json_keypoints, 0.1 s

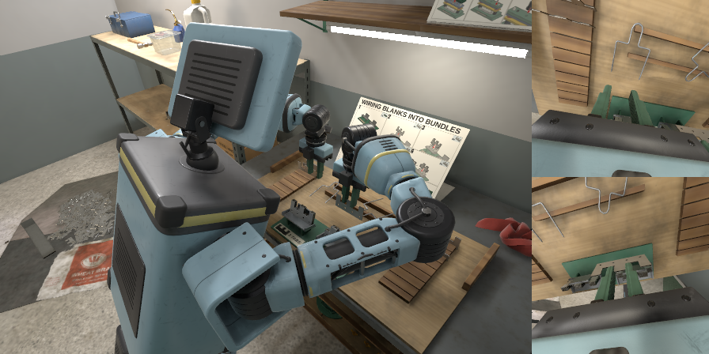R 476 -96 162, -9 -1 -100, 12 -99 0, 19. L 516 106 136, -4 -1 -100, 11 -99 1, 32. Base. Camera -71 -578 800, 39 70 -60, 83 -55 -10
{"right": {"points": [486.3, -94.7, 282.0, 473.6, -76.2, 162.5, 478.2, -115.0, 162.4]}, "left": {"points": [520.6, 107.3, 255.7, 519.3, 80.1, 136.0, 513.4, 131.8, 135.6]}, "base": [0.0, 0.0, 0.000]}

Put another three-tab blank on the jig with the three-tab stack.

{"right": {"points": [452.5, -50.7, 287.3, 438.0, -41.8, 168.1, 440.3, -61.7, 168.0]}, "left": {"points": [541.1, 151.6, 252.9, 541.8, 125.5, 133.0, 536.0, 177.2, 132.9]}}
